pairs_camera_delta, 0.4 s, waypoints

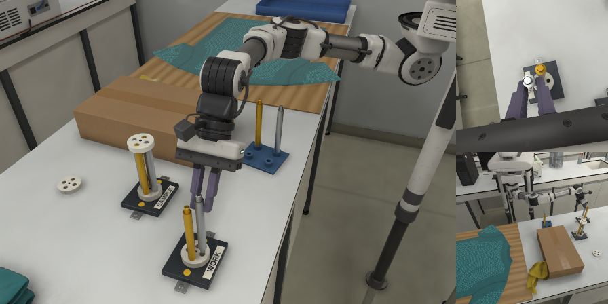R -47 92 657, -17 97 15, -94 -21 28, 15. Base. Camera 634, -1 -79 -61

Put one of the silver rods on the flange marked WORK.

position x=-1 y=+2 z=+1 rotation rx=-0.1 ry=+0.0 rz=+0.0 grip=-15 | base forward=+0 left=+0 turn_left=+0.0
